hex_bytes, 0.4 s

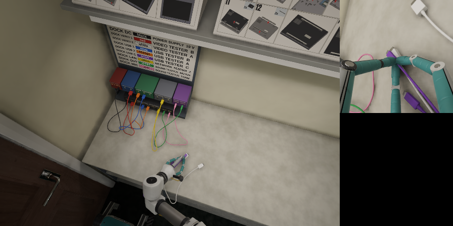R 80 1079 277, 52 61 59, -41 79 -46, 0, tips 0 -7 200, 5 2 201, -6 2 201. Base. Camera 1097, 1 88 47, 100 -1 0

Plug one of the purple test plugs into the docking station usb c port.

7FE7D77E9800800800FFF8008177F47E67EF7EE81C7E87EF800800800
